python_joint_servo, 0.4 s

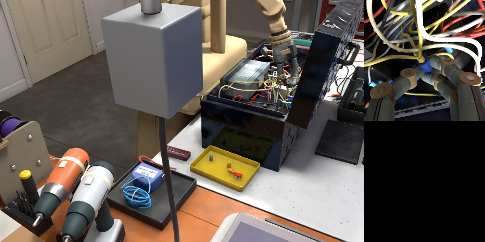R joints -100 41 91 -23 34 -55, 14 426 146, 7 35 -93, -93 36 7, 0, tips 0 -6 122, 10 10 124, -10 2 122. Torso joints 445. Camera 991 669 647, -70 -46 -54, -52 85 -5
arm.servo_j([-1.743, 0.714, 1.591, -0.408, 0.587, -0.958])
arm.gripper.move(0.000)
arm.move_thumb(0.000, -0.006, 0.122)
arm.move_index(0.010, 0.010, 0.124)
arm.move_middle(-0.010, 0.002, 0.122)
torso.move(0.445)

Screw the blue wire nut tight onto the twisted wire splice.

arm.servo_j([-1.857, 0.768, 1.518, -0.780, 0.761, -0.686])
arm.move_thumb(0.000, -0.002, 0.120)
arm.move_index(0.010, 0.005, 0.122)
arm.move_middle(-0.010, 0.001, 0.122)
